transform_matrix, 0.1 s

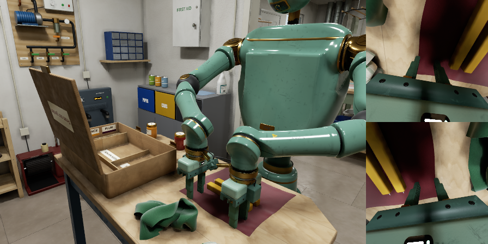R 509 -30 15, 0 0 -100, 100 -1 0, 36. L 511 131 14, 0 0 -100, -100 1 0, 36. Base. Camera 973 405 438, -65 -70 -30, -73 68 1
right matrix: 0.005 1.000 0.003 0.509 1.000 -0.005 0.003 -0.030 0.003 0.003 -1.000 0.015; gripper: 0.036
left matrix: -0.008 -1.000 0.001 0.511 -1.000 0.008 0.001 0.131 -0.001 -0.001 -1.000 0.014; gripper: 0.036
base: 0.000 0.000 0.000

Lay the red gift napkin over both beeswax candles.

right matrix: 0.005 1.000 0.003 0.509 1.000 -0.005 0.003 -0.030 0.003 0.003 -1.000 0.011
left matrix: -0.008 -1.000 0.001 0.511 -1.000 0.008 0.000 0.132 -0.001 -0.001 -1.000 0.012
